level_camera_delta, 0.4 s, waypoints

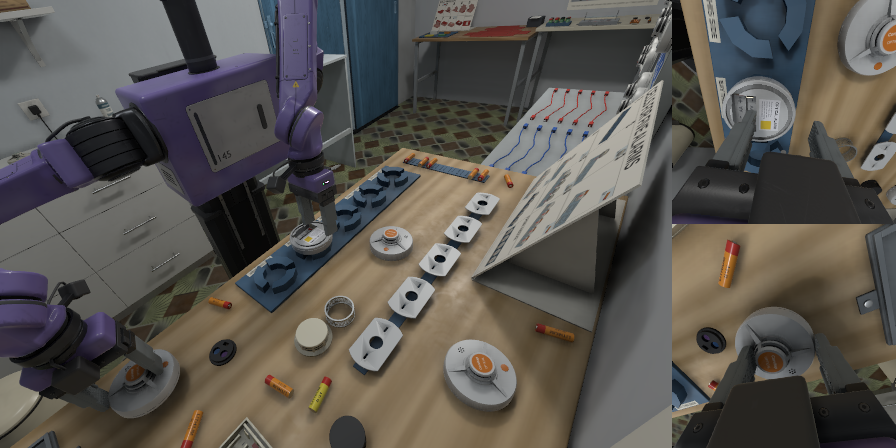R -371 427 205, 10 99 6, -83 12 -54, 71. L -88 397 508, 1 99 -11, 70 -8 -71, 64. Base. Camera 485, -8 62 78, 99 13 0

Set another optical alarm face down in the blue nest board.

R554458531509468490488 L542473507451535496500 B500500500
